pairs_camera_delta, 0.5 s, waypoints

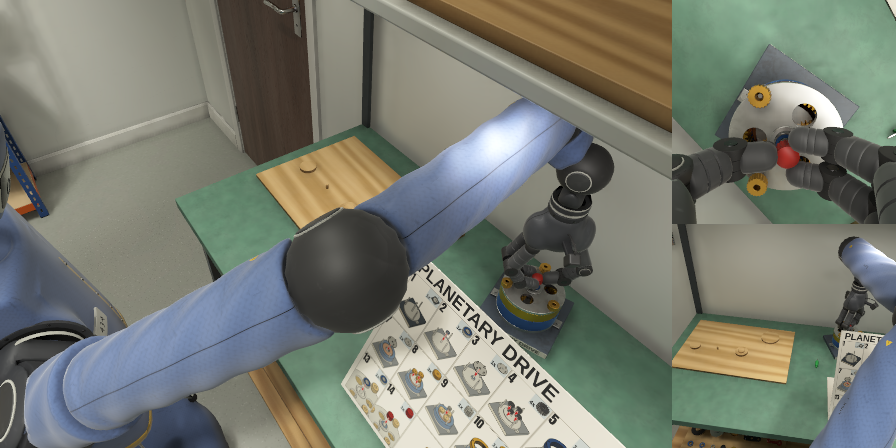R 372 105 925, 2 71 71, -99 -7 10, 6, tips 0 -16 158, 15 13 160, -15 13 160. Base. Camera 844, -2 -71 -71

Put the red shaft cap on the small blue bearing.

position x=+0 y=+6 z=+6 grip=-6 thumb thumb_x=+0 thumb_y=+5 thumb_z=-2 index index_x=+0 index_y=-6 index_z=-3 middle middle_x=+0 middle_y=-6 middle_z=-3 | base forward=+0 left=+0 turn_left=+0.0
